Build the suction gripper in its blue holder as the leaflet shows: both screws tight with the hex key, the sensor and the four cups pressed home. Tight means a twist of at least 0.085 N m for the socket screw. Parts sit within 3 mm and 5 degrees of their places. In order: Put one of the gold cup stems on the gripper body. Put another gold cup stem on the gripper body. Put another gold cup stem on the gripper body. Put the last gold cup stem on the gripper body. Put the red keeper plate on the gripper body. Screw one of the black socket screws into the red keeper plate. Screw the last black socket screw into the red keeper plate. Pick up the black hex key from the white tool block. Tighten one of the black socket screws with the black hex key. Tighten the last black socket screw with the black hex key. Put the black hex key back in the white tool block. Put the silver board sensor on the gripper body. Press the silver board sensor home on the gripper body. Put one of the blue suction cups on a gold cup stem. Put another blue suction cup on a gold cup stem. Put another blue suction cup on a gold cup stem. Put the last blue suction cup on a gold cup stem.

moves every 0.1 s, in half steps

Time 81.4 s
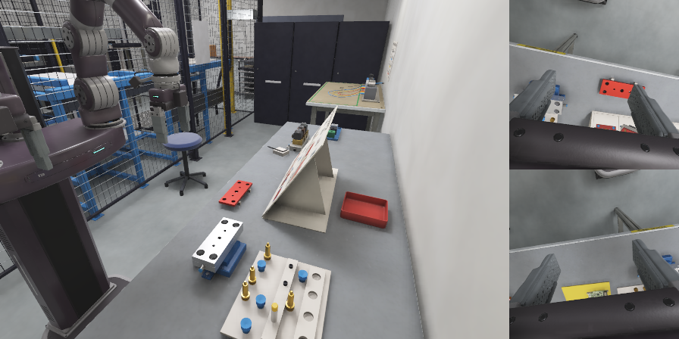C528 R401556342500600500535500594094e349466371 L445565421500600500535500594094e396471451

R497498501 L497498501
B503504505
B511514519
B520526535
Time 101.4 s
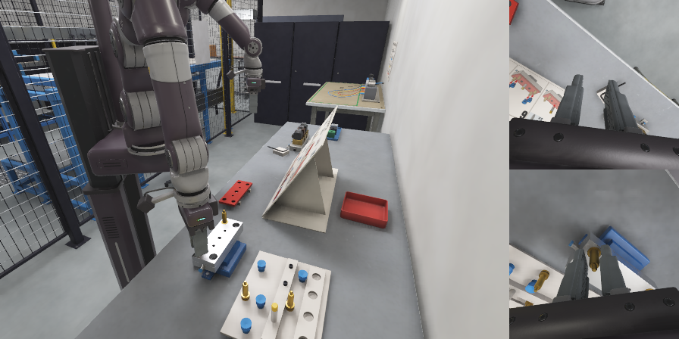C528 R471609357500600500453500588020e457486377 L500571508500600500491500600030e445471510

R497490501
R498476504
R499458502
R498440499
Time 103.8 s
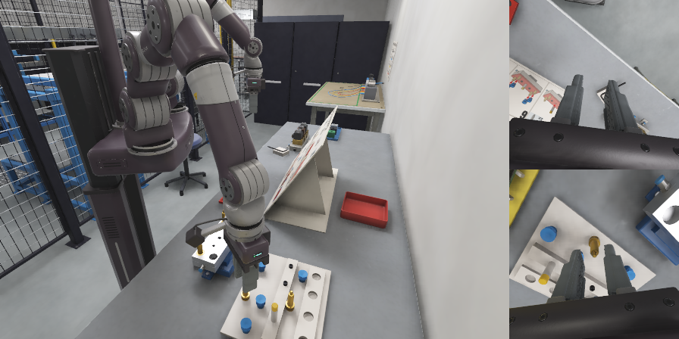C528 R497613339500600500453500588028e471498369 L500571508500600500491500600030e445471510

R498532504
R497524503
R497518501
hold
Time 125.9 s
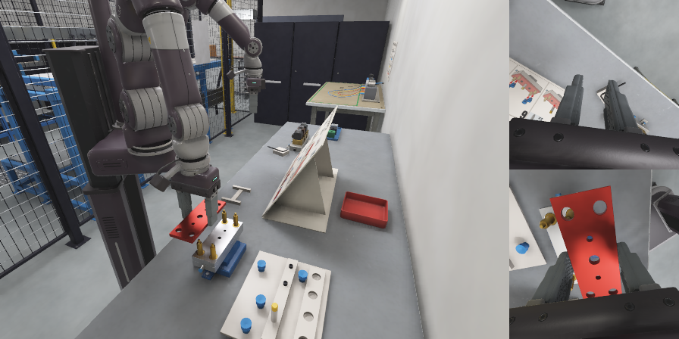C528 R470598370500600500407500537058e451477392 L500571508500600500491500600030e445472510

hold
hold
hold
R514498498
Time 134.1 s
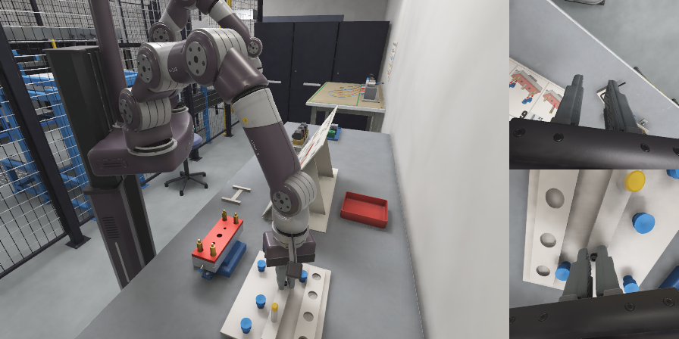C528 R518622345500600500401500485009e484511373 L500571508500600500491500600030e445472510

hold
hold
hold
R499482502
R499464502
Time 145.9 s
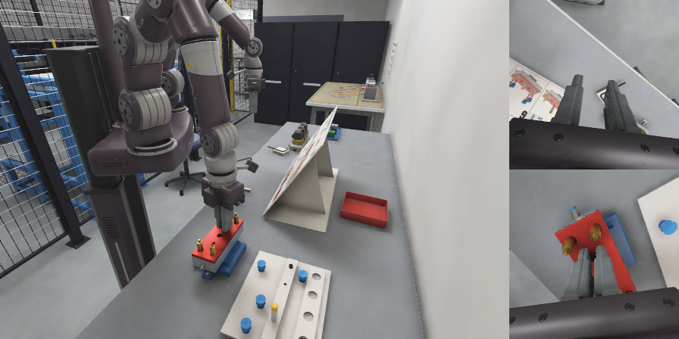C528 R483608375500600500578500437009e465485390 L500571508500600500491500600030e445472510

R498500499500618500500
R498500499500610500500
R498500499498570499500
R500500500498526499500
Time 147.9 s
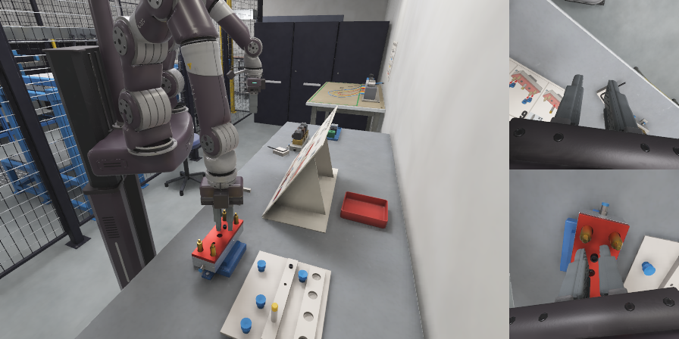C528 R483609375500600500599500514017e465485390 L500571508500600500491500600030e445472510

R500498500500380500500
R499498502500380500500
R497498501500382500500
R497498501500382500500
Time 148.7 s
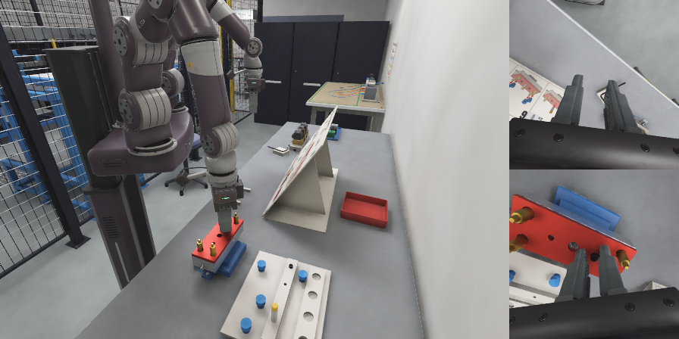C528 R483609375500600500465500594017e465485390 L500571508500600500491500600030e445472510

R497498501500382500500
R497498501500382500500
R499498502500388500490
R499498502500430500500
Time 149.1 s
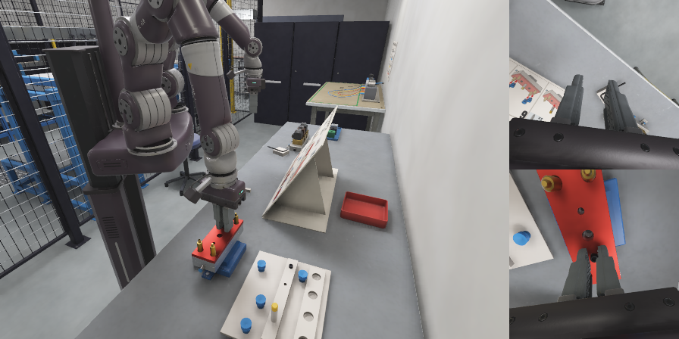C528 R483609375499600500406499534009e465485389 L500571508500600500491500600030e445472510

R500498500499476497500
hold
R499498502500508500500
R500498500500550500500
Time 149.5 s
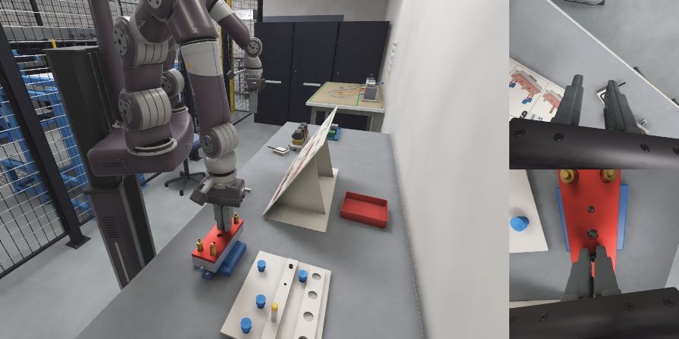C528 R483609375500600500403500524009e465485389 L500571508500600500491500600030e445472510

R498498499500594500500
R498498499498616499500
R497498501500620500500
R497498501500620500500
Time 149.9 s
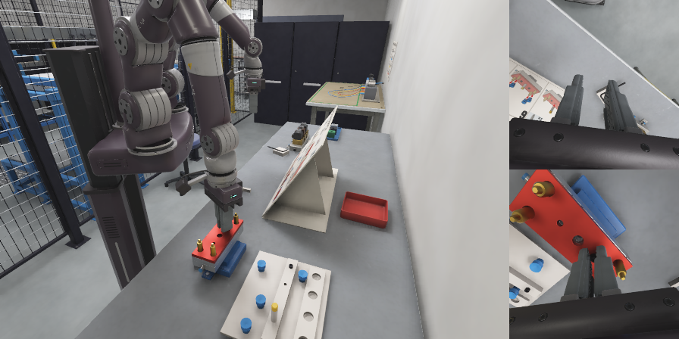C528 R483609375500600500449500586009e465485389 L500571508500600500491500600030e445472510

R497498501500618500500
R497498501500618500500
R497498501500618500500
R497498501500620500500
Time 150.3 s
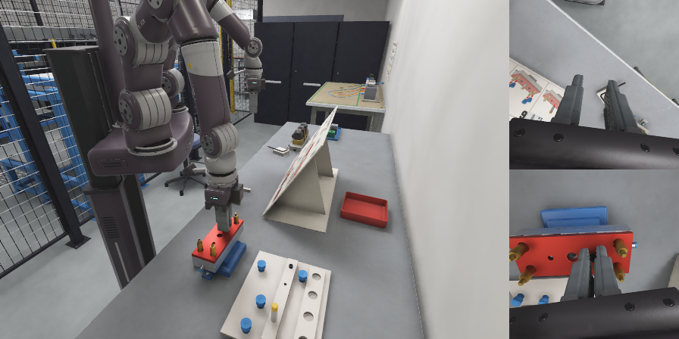C528 R483609375500600500525500597009e465485389 L500571508500600500491500600030e445472510

R497498501500618500500
R497498501500618500500
R497498501498618499500
R497498501498618499500
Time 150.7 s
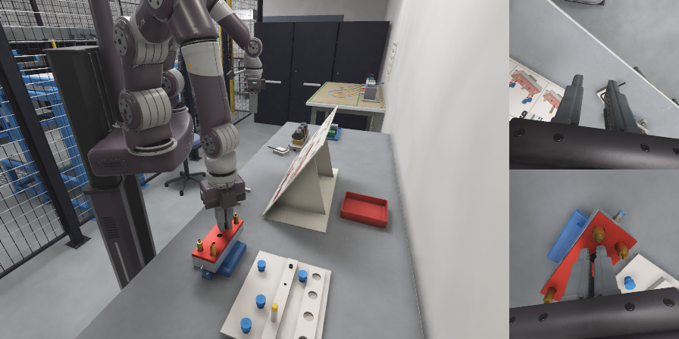C528 R483609375500600500595501532009e465485390 L500571508500600500491500600030e445472510

R497498501501618498500
R497498501501620498500
R498498499500618500500
R498498499500618500500
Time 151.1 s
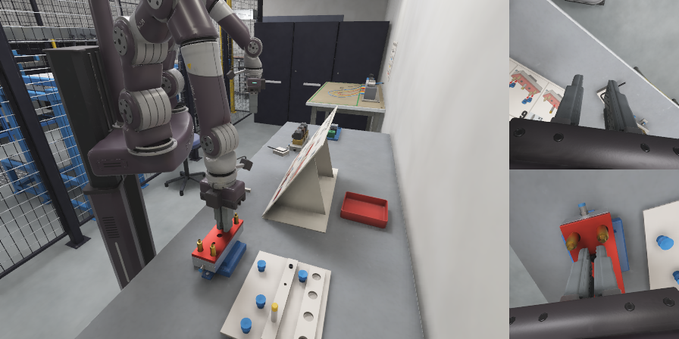C528 R483609375500600500584500446009e465486390 L500571508500600500491500600030e445472510

R498498499498618499500
R498498499498618499500
R500498500500610500500
R500498500500570500500
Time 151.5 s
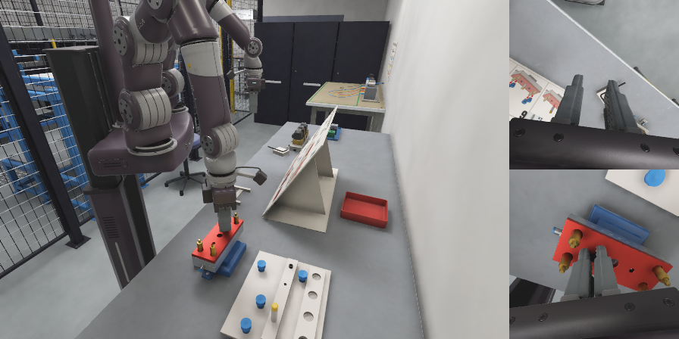C528 R483609375500600500514500401009e465486390 L500571508500600500491500600030e445472510

hold
R500498500498504499500
hold
hold
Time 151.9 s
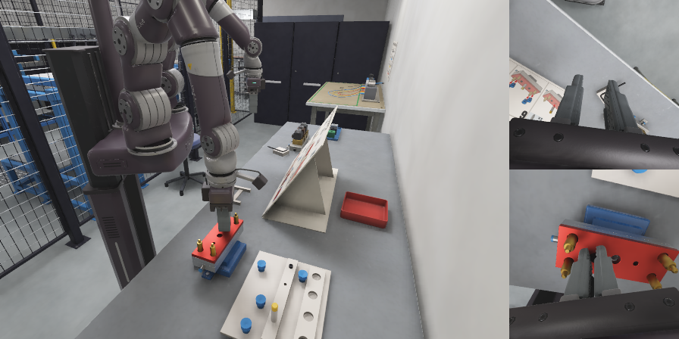C528 R483609375500600500502500400009e465486390 L500571508500600500491500600030e445472510

R500498500501498498508
hold
R497498501
hold
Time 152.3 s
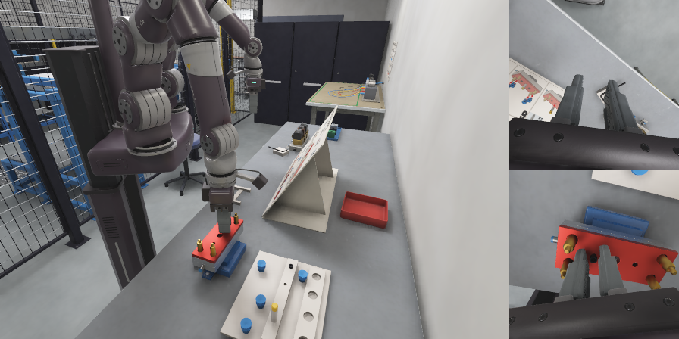C528 R483609375500600500502500400017e465486389 L500571508500600500491500600030e445472510

R497498503500492500500
R497498501500450500500
R497498501498406499500
R499500502498386499500
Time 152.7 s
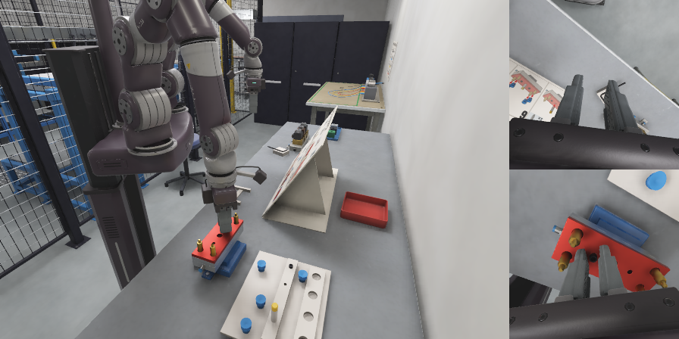C528 R483609375500600500538500407017e465486390 L500571508500600500491500600030e445472510

R499500502500382500500
R497498501500382500500
R497498501500382500500
R497498501499382502500
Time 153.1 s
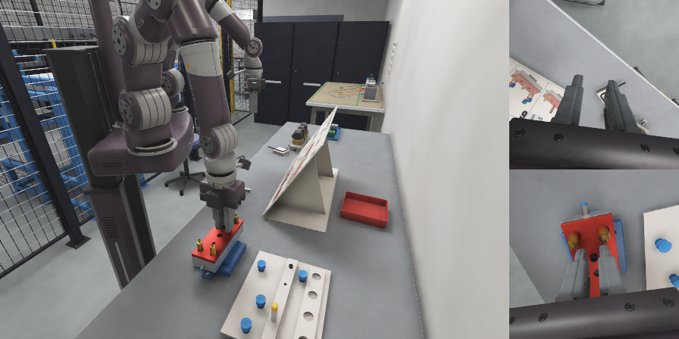C528 R483609375500600500596500471017e465486390 L500571508500600500491500600030e445472510

R499498502499382502500
R499498502500382500500
R497498501500382500500
R497498501500382500500
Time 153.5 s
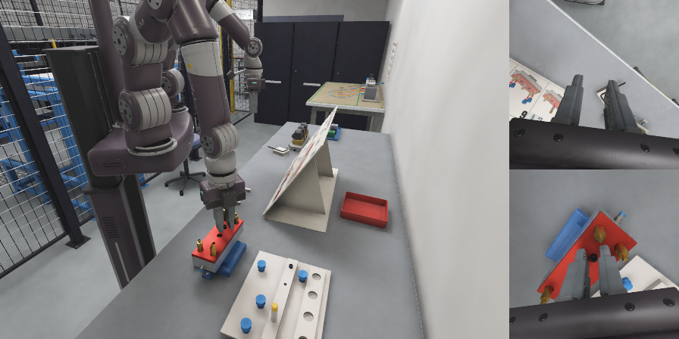C528 R483609375500600500583500555017e465486390 L500571508500600500491500600030e445472510

R497498501500380500500
R497498501500380500500
R497498501500382500500
R499498502500382500500
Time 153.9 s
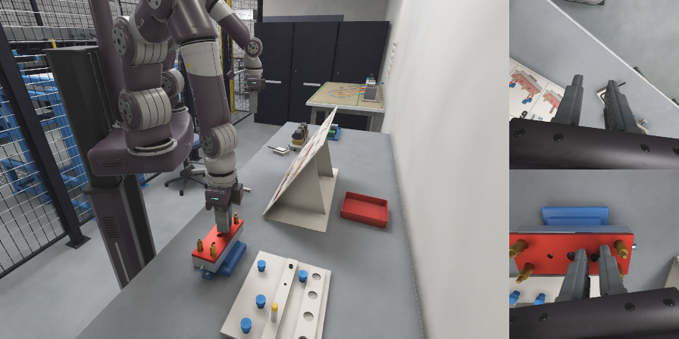C528 R483609375500600500509500600017e465486390 L500571508500600500491500600030e445472510

R499498502500382500500
R497498501500382500500
R497498501498382499500
R498500499498382499500
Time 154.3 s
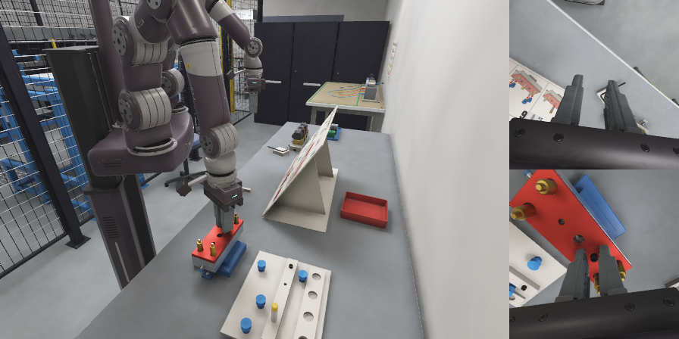C528 R483609375500600500429500570017e465486390 L500571508500600500491500600030e445472510

R497500501500388500490
R497498501500430500500
hold
hold
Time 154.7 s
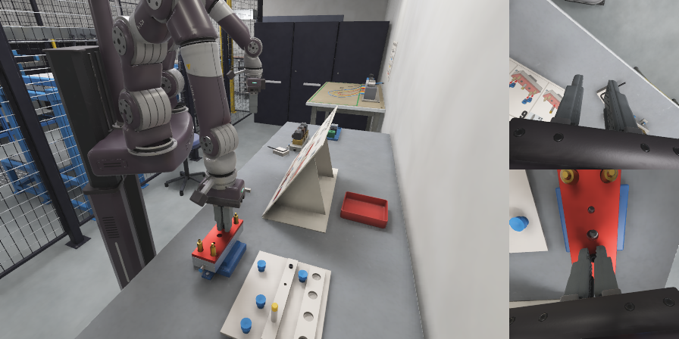C528 R483609375500600500403500524009e465486390 L500571508500600500491500600030e445472510

R500498500500508500500
R500498500500548500500
R500498500498594499500
R500498500498616499500
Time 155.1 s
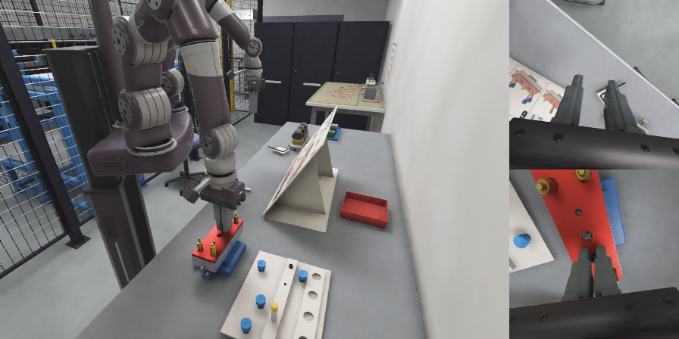C528 R483609375500600500417500556009e465486390 L500571508500600500491500600030e445472510

R499498502500618500500
R499498502500618500500
R500498500500620500500
R500498500501620498500
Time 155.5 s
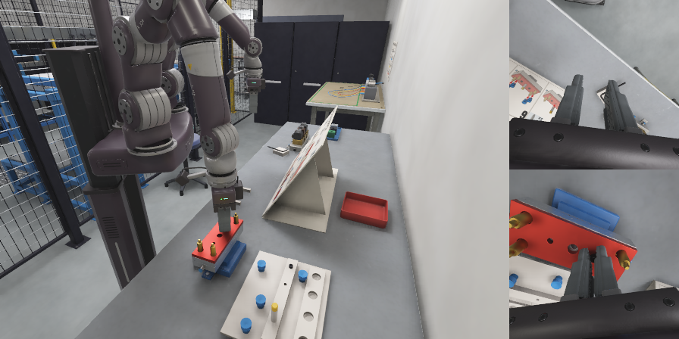C528 R483609375500600500492500600009e465486390 L500571508500600500491500600030e445472510

R500498500501618498500
R500498500500618500500
R500498500500618500500
R500498500500618500500
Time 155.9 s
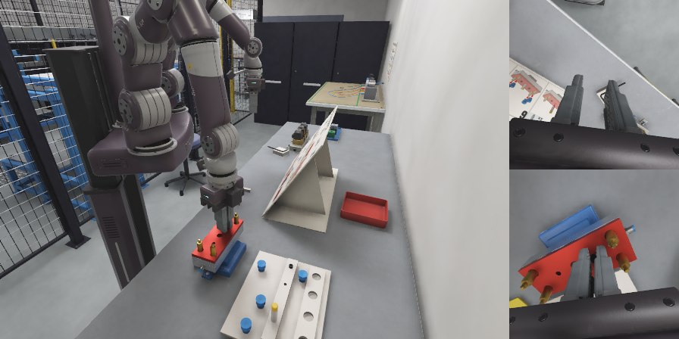C528 R483609375499600500572500569009e465486390 L500571508500600500491500600030e445472510

R500498500499618497500
R499498502499618497500
R499498502500618500500
R499498502500620500500
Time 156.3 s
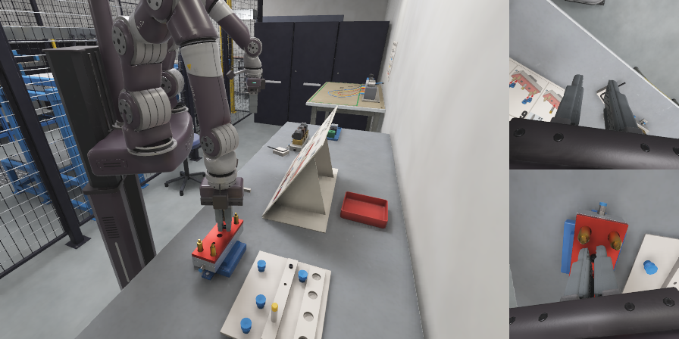C528 R483609375500600500599500488009e465486390 L500571508500600500491500600030e445472510

R499498502500620500500
R500498500499618497500
R498498499499618497500
R498498499500618500500
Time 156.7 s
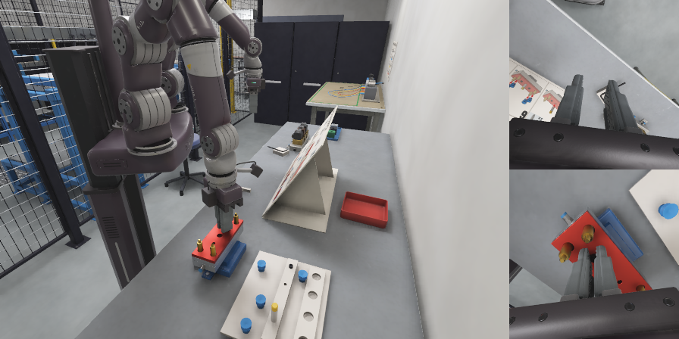C528 R483609375500600500553500415009e465486390 L500571508500600500491500600030e445472510

R498498499500610500500
R498498499498570499500
hold
hold
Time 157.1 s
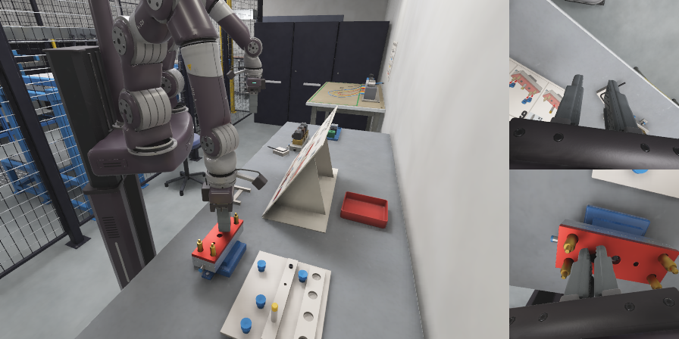C528 R483609375500600500502500400009e465486390 L500571508500600500491500600030e445472510

hold
R498498499500500500508
hold
R497498501
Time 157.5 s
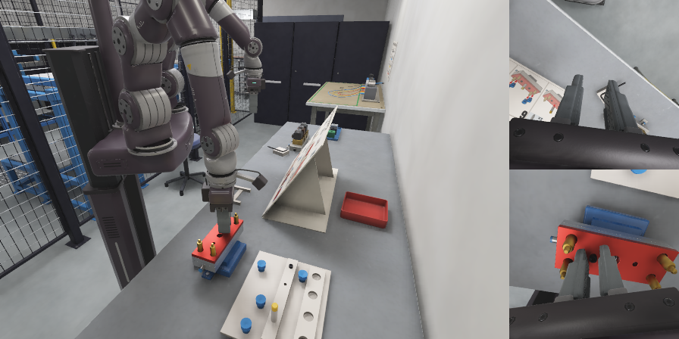C528 R483609375500600500502500400017e465486390 L500571508500600500491500600030e445472510

R498498504500498500500
R498498504500472500500
R497498501500426500500
R497500501500392500500
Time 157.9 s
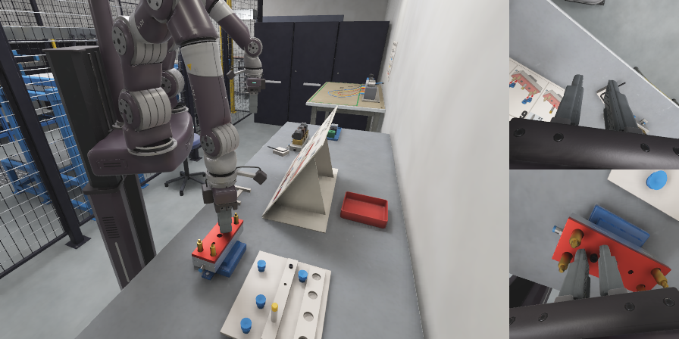C528 R483609375500600500537500407017e465486390 L500571508500600500491500600030e445472510

R497500501500382500500
R497498501500382500500
R497498501500382500500
R499498502500382500500
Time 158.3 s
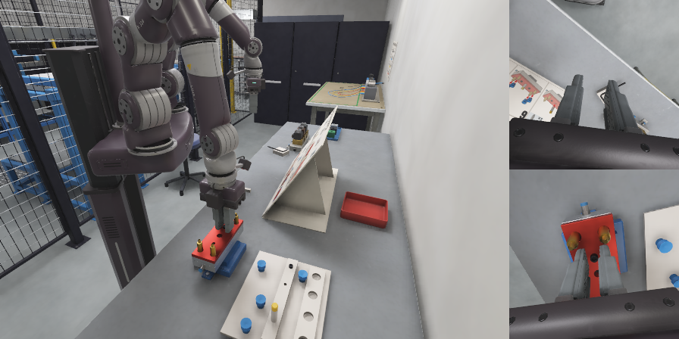C528 R483609375500600500592500460017e465486390 L500571508500600500491500600030e445472510

R499500502500382500500
R499500502500382500500
R497498501500382500500
R498500499500380500500
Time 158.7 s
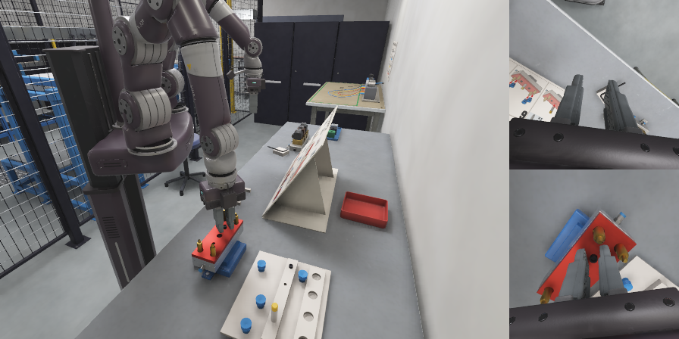C528 R483609376500600500583500556017e465486390 L500571508500600500491500600030e445472510

R498498499500380500500
R498498499500382500500
R497500501500382500500
R497498501498382499500
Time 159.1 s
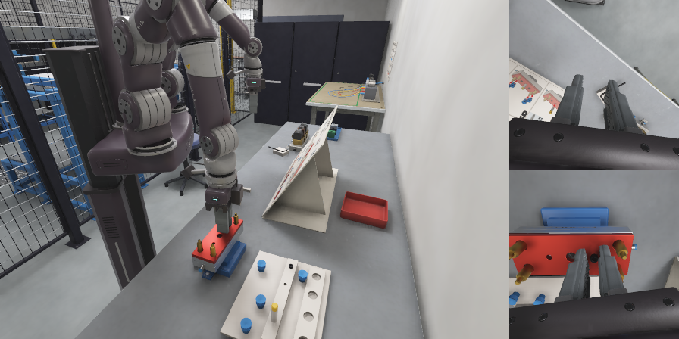C528 R483609375500600500509500600017e465486389 L500571508500600500491500600030e445472510

R499498502498382499500e506498496 Le500502500
R499500502499382502500
R497500501499380502500
R497498501500380500500
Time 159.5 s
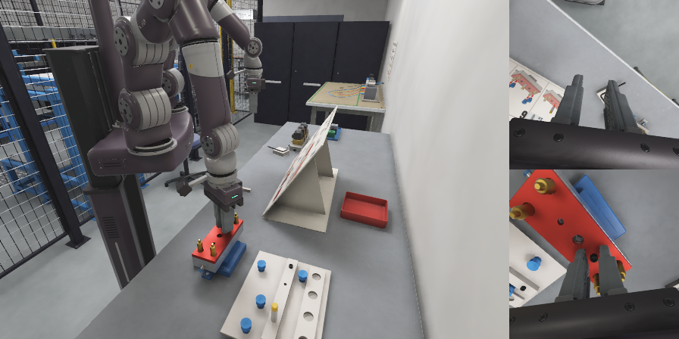C528 R483609375500600500428500569017e466486389 L500571508500600500491500600030e445472510

R497498501500382500500
R498500499500410500490
R500498500500456500500
hold
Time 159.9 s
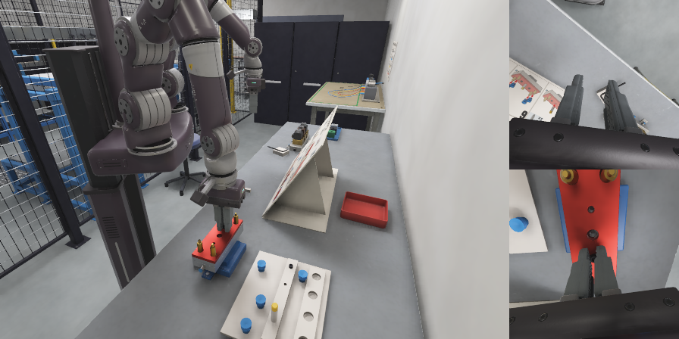C528 R483609375499600500403500523009e466486389 L500571508500600500491500600030e445472510

hold
R499498502499528497500
R497498501499574497500
R497498501500606500500
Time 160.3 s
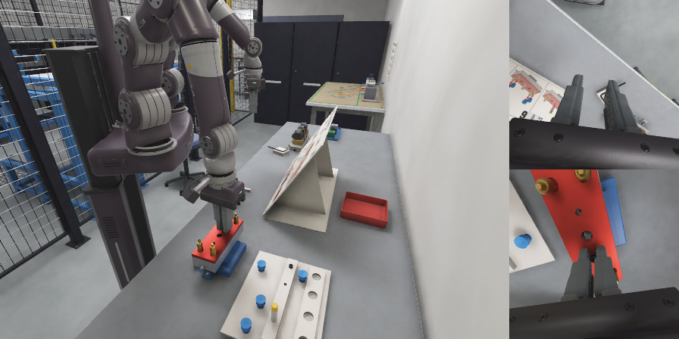C528 R483609375501600499417501556009e466485389 L500571508500600500491500600030e445472510

R499498502502618501500
R499498502500620500500
R499498502500618500500
R499498502500618500500
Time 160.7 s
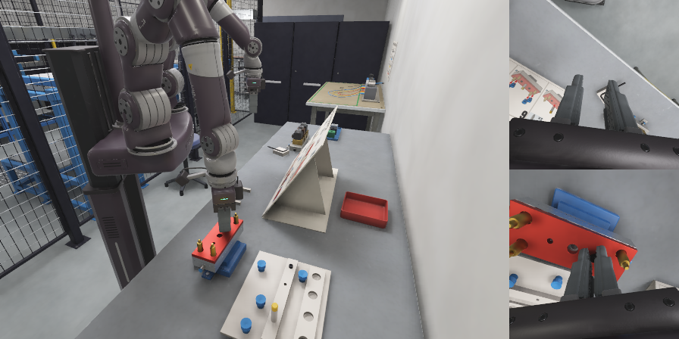C528 R483609375500600500491500600009e466486389 L500571508500600500491500600030e445472510

R499500502500620500500
R499500502501618498500
R499500502501618498500
R499500502500618500500
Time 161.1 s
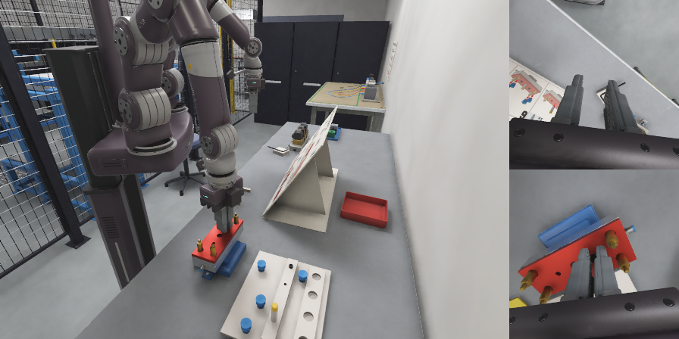C528 R483609375500600500572500569009e466486389 L500571508500600500491500600030e445472510

R500500500500618500500
R500500500500620500500
R498500499501620498500
R497500501499618497500
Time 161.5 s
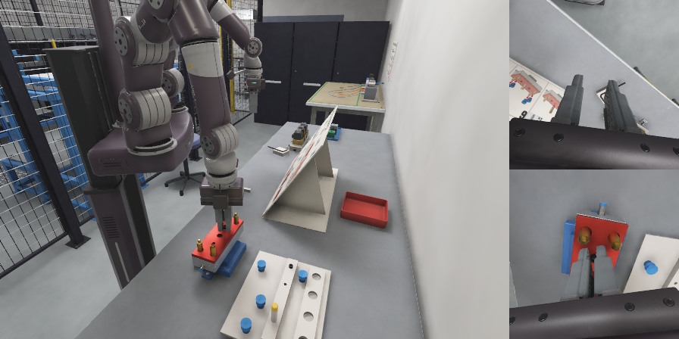C528 R483609376500600500599500487009e466486389 L500571508500600500491500600030e445472510

R497500501500618500500
R497500501500618500500
R497500501500618500500
R497500501500618500500
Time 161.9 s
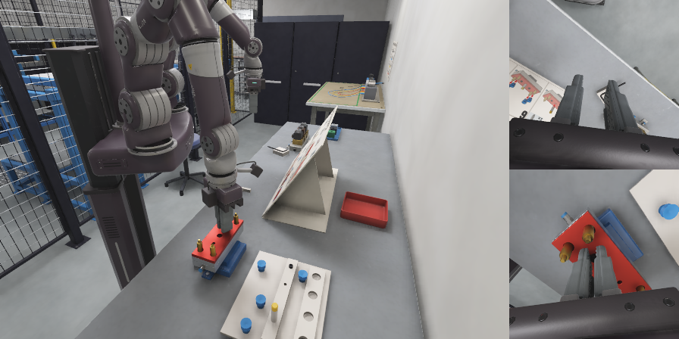C528 R483609375500600500553500415009e466486389 L500571508500600500491500600030e445472510

R497500501500620500500
R497500501500594500500
R497500501500544500500
hold
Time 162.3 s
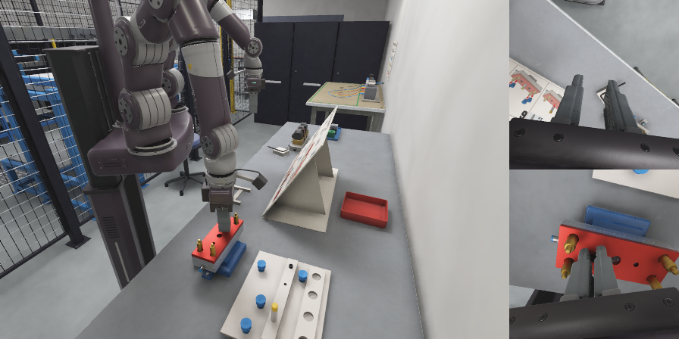C528 R483609375500600500503500400009e466486389 L500571508500600500491500600030e445472510

R497500501500500500500
hold
R497500501500500500510
hold
hold
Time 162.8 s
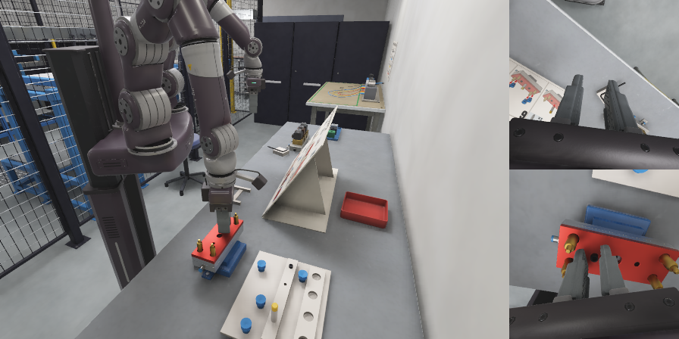C528 R483609376500600500502500400019e466486389 L500571508500600500491500600030e445472510

hold
R498492499
R497478501
R499458502500498500500
R502438501500494500500
